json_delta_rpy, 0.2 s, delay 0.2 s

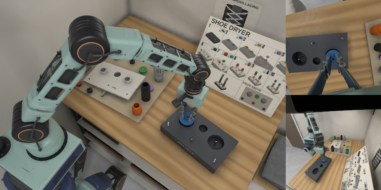R 411 -386 887, 0 0 -100, 5 100 0, 17. Base. Camera -115 -528 1746, 49 33 -81, 52 -86 -4

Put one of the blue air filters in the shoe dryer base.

{"arm": {"position": {"x": 0.2, "y": 0.4, "z": -5.4}, "grip": 0.05}}
